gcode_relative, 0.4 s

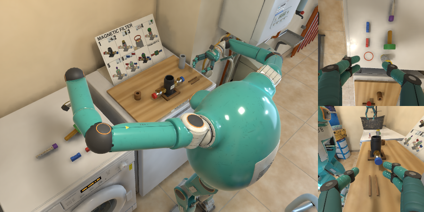R 405 -282 119, 1 94 -34, 100 -1 0, 54, tips 0 -36 146, 12 35 147, -12 35 147. L 429 446 213, 1 0 -100, 100 1 1, 50, tips 0 34 145, 12 -33 147, -12 -33 147. Base. Camera -291 711 1116, 47 -46 -75, -66 -75 4

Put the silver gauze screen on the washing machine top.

T1 G91 G1 X0.0 Y0.0 Z0.0 A0.0 B0.0 C0.0 S55.0
T2 G91 G1 X-6.1 Y6.1 Z5.8 A0.0 B0.0 C0.0 S50.1
